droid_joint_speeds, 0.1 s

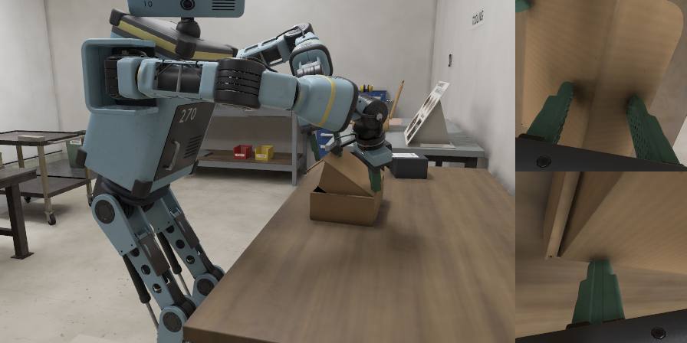R joints 111 19 -103 62 106 -59 8, 642 -80 95, 12 34 -93, -52 82 23, 0. L joints 133 6 -117 93 -85 63 -9, 510 -12 157, 24 -1 -97, -97 5 -24, 52. Torso joints 437. Base. Camera 686 -1149 378, -31 92 -23, 95 32 -1

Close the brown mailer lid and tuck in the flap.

[0.00, 0.00, 0.00, 0.00, 0.00, 0.00, 0.00, 0.97, 0.04, -0.02, -0.12, 0.14, -0.36, -0.15, 0.30, 0.53, 0.000, 0.000, 0.000, 0.00]
